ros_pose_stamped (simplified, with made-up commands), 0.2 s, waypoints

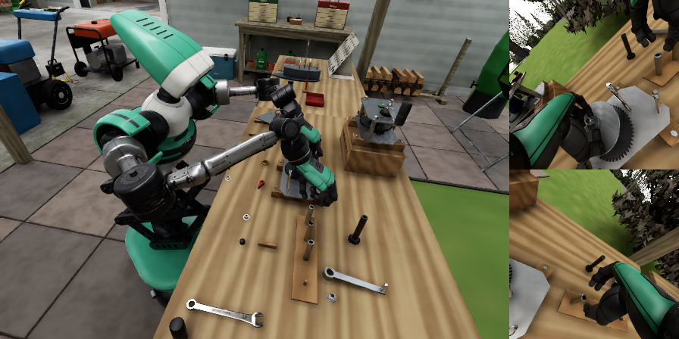R 663 -158 965, 0 1 -100, 100 0 0, 32, tips 15 23 124, 23 70 125, 6 70 125, -10 40 66, -22 39 60. L 597 42 944, 0 0 -100, -100 0 0, 13, tips 18 -28 106, 18 -66 108, 6 -45 63, -10 -43 56, -22 -42 51. Base. Camera 662 -687 1447, -24 74 -62, 93 35 5
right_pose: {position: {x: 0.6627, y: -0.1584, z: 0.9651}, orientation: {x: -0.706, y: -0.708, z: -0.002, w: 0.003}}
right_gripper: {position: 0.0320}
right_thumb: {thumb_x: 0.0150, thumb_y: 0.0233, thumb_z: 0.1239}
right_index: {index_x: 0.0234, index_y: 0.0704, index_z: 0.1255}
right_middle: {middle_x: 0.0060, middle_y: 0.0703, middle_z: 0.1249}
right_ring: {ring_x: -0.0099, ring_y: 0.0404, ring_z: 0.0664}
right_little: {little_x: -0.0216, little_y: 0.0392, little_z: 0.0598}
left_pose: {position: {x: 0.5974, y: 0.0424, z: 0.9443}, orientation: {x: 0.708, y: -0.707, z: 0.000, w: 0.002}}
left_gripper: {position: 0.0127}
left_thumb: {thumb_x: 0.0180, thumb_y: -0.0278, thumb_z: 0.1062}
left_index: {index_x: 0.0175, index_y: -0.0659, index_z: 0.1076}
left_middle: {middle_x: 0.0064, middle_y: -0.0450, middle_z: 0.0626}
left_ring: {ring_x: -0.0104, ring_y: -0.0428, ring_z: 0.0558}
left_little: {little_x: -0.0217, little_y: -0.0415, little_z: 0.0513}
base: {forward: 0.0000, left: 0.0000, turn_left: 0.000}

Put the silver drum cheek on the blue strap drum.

right_pose: {position: {x: 0.6622, y: -0.1584, z: 0.9654}, orientation: {x: -0.706, y: -0.708, z: -0.002, w: 0.002}}
right_gripper: {position: 0.0322}
right_thumb: {thumb_x: 0.0151, thumb_y: 0.0230, thumb_z: 0.1240}
right_index: {index_x: 0.0234, index_y: 0.0703, index_z: 0.1255}
right_middle: {middle_x: 0.0060, middle_y: 0.0710, middle_z: 0.1250}
right_ring: {ring_x: -0.0099, ring_y: 0.0404, ring_z: 0.0665}
right_little: {little_x: -0.0205, little_y: 0.0392, little_z: 0.0594}
left_pose: {position: {x: 0.5969, y: 0.0419, z: 0.9394}, orientation: {x: 0.707, y: -0.707, z: 0.000, w: 0.002}}
left_gripper: {position: 0.0000}
left_thumb: {thumb_x: 0.0182, thumb_y: -0.0317, thumb_z: 0.1043}
left_index: {index_x: 0.0185, index_y: -0.0600, index_z: 0.1059}
left_middle: {middle_x: 0.0064, middle_y: -0.0450, middle_z: 0.0625}
left_ring: {ring_x: -0.0106, ring_y: -0.0431, ring_z: 0.0553}
left_little: {little_x: -0.0210, little_y: -0.0406, little_z: 0.0521}
base: {forward: -0.0002, left: 0.0000, turn_left: 0.000}
